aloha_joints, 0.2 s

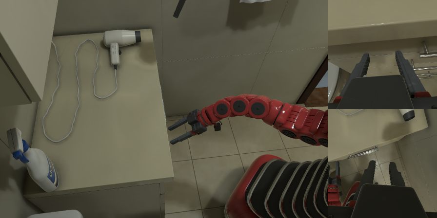R joints 18 28 -28 10 -11 -35 10, 711 58 414, 29 11 -95, 36 -93 0, 26. L joints 4 -1 -8 23 -56 -17 56, 548 292 67, 54 54 -64, 71 -71 0, 50. Torso joints 746. Camera 248 730 992, 35 -45 -82, -79 -61 0
[0.072, -0.020, -0.144, 0.395, -0.970, -0.303, 0.969, 0.62, 0.316, 0.481, -0.481, 0.166, -0.188, -0.616, 0.177, 0.32, 0.746]

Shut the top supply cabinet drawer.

[-0.044, -0.056, -0.200, 0.450, -1.063, -0.334, 0.934, 0.64, 0.318, 0.480, -0.482, 0.166, -0.190, -0.615, 0.177, 0.32, 0.747]
